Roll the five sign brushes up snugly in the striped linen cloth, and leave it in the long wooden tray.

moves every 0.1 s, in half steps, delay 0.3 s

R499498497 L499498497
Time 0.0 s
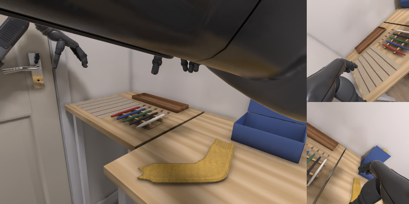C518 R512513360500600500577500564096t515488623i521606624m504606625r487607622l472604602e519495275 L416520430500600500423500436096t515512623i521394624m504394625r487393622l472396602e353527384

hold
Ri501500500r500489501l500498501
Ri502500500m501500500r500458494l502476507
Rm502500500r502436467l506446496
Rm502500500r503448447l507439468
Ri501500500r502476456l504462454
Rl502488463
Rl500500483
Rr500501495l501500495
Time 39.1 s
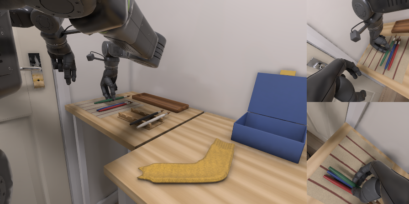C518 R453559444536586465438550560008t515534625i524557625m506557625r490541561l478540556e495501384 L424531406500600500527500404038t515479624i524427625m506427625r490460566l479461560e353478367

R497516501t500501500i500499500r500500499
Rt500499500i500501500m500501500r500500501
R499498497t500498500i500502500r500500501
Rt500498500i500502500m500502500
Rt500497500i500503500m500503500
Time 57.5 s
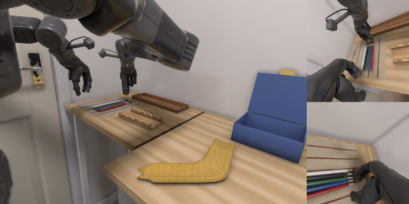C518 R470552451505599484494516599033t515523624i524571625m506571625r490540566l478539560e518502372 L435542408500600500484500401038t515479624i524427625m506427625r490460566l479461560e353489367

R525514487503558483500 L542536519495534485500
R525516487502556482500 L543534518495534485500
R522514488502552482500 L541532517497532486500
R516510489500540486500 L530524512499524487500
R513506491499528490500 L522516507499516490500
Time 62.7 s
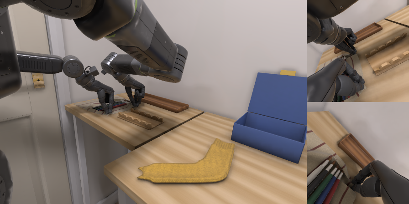C518 R481565445514599489569498572000t516541625i524551626m508551626r490540562l479539556e510510373 L455565420516598492438503421000t516461626i524453624m507451626r490460566l479461560e366507362

R492480505 L492480505t502490496i499504498m500503498r500500497l501499497
Rl500501499 Lt501488496i498505498m499504498r500500497
Rr500502499 Lt501487496i497506498r500500497
Lt500494498i499499500m499499499r500499498l500499498
Rl500501500 Lt500498499i500498500m500497500r500499500l500500501
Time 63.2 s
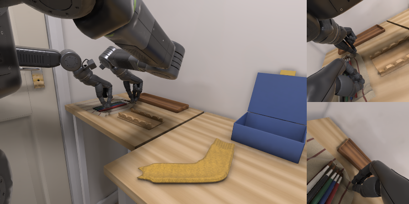C518 R479559447514598489569498572000t515541625i524551626m507551626r490541558l479540553e508508375 L452560422516598492438503421000t516459625i524453625m507453625r490460562l479460556e364504363

Lr500499503l500501503
Lt500495499i500499500m500500499
Lt500495499m500501500
hold
Lt501496499m500501500r500500501
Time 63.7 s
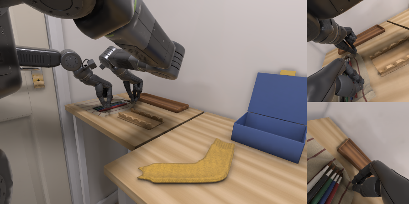C518 R479559447514598489569498572000t515541625i524551626m507551627r490543558l478541553e508508375 L453560422516598492438503421000t515460625i523452625m506450625r490459562l479460556e364504363

Lt500497499i501498501m500500499l500500501
Lr500501501
hold
Lt500496499m500501500
Li499501499
Ll501500499
Lt500497499
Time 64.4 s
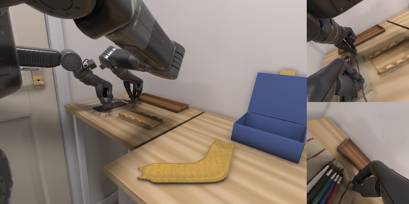C518 R479560447514598489569498572000t515541625i524551626m507551627r490543558l478541553e508508375 L453560422516598492438503421000t515459625i524450626m506450625r490460564l478461558e364504363

Lt500497499i500499500
Ll500500501
Ll500500501
hold
hold
Li501498500
Lt500497498
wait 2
Lt500495499i500499500l500500499
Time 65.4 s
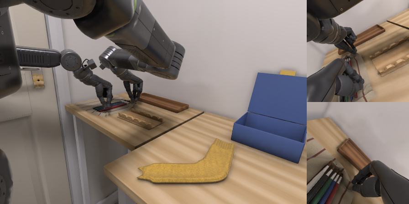C518 R479560447514598489569498572000t515541625i524551626m507551627r490543558l478541553e508508375 L453560422516598492438503421000t515460625i523452625m506450625r490460564l479461558e364504363

Lt500495499i501496501r500499499
L498498496t500499499i501494501m500497500
L499500494t500509500i502487502m500488501r500500501l500500501
L498500492t499517500i502481501m501482501l500500502
L500502488t500517500i501481500m500483500r499500502
L500502488t500510500i500487498r500500502
L502504489i499493499r500500501
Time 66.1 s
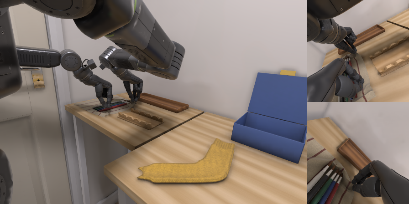C518 R479560447514598489569498572000t515541625i524551626m507551627r490543558l478541553e508508375 L453560421516598492438503421000t514461624i524449626m506447625r491459563l479461557e364504363

L501502491
L500502488t501500500i499500500
L500502488
L500504488
L501502491
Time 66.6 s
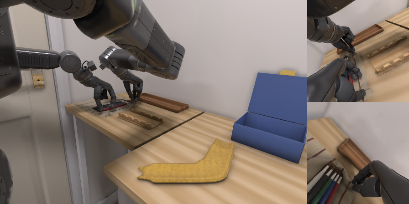C518 R479560447514598489569498572000t515541625i524551626m507551627r490543558l478541553e508508375 L453561420516598492438503421032t514477624i524430626m506430625r490460566l478461559e364505363

L500500493
hold
hold
hold
L499500497
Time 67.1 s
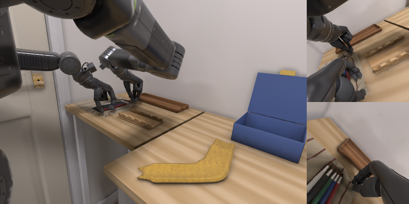C518 R479560447514598489569498572000t515541625i524551626m507551627r490543558l478541553e508508375 L454562418516598492439503421031t515477624i523430626m506430625r490460566l478461559e363506363

hold
L499502497
L498504499
L497508498
L498510496
L498512496
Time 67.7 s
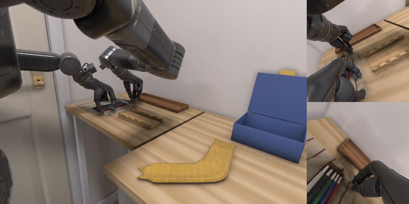C518 R479560447514598489569498572000t515541625i524551626m507551627r490543558l478541553e508508375 L454563418516598492438503421031t515477624i523430626m506430625r490460566l478461559e363506363

L499512497
L499510497
L499508497
Lt500499500
Lm500500501
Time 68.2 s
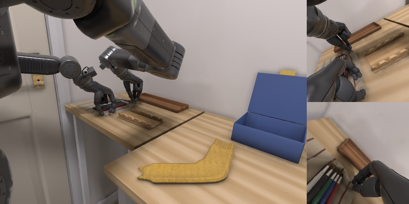C518 R479559447514598489569498572000t515541625i524551626m507551627r490543558l478541553e508508375 L454565418516598492438503421032t515477624i523430626m506430625r490460566l478461559e364508362

hold
hold
L498508499t500497501i500504500m500502501
L500508500t500495500i500506499m500504500
L502508501i500506500m500505500
L502510504t500492499i500505500m500505500
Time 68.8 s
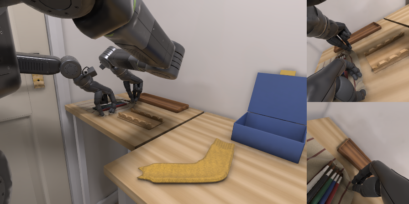C518 R479560447514598489569498572000t515541625i524551626m507551627r490543558l478541553e508508375 L454565418516598492438503421032t515478624i523430626m506431625r490460566l478461559e364508362

L502510504i500504500m500505500
L502510504i500506500m500505501
L501510503t500494500i500505500m500504501
L501510503i500505500m500504501
L502510501t499495500i500506500m500504501
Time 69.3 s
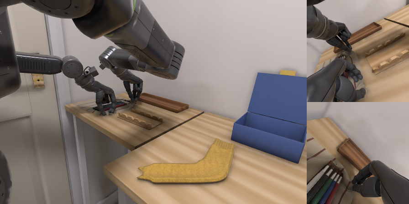C518 R479560447514598489569498572000t515541625i524551626m507551627r490543558l478541553e508508375 L455565419516598491438503421020t515474624i523439625m506438625r490460566l478461559e366507362

L502510501t499494500i500506500m500504501
L502510501t499493500i500506500m500504501
L500510500t500494500i500506499m500504501
L498510499t500493499i500505498m500504500
Lt500493500i500504499m500504501
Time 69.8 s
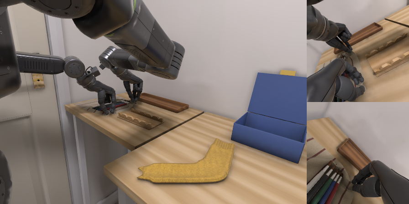C518 R479559447514598489569498572000t515541625i524551626m507551627r490543558l478541553e508508375 L456565420516598492438503421006t515468625i524447626m506446625r490460566l478461559e368507362

Lt500493499m500504500
Li499502500m500501500
Lt501488496i498506498m499504498r500500498l500500499
Lt501482494i497509497m499507497r500500497l501500497
Lt501481493
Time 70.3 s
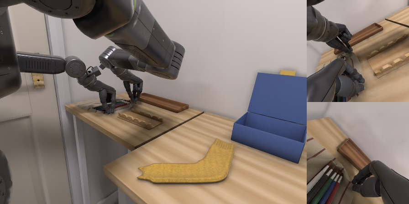C518 R479559447514598489569498572000t515541625i524551626m507551627r490543558l478541553e508508375 L456565421516598492438504421000t515463626i525451625m507451625r490460566l478461559e369507362

L495506497r500500497
L495500497i496508497m499507497r500500497l501500498
L491490499l500500498e494490506
L489480503r500500497l500500498e491484506
L489470507l500500498
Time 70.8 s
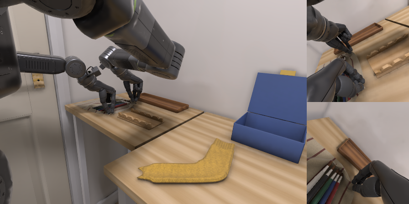C518 R479560447514598489569498572000t515541625i524551626m507551627r490543558l478541553e508508375 L456565421516598492438503421000t515463625i525452625m506451625r490460562l479461556e369507362

L489468507t502486496i498506498m500505498r500499497l500499498
L490476505t501489497i499504499m501503499l500499498
L493486503r499499499
Lr499498500l500499500
Lm499504498
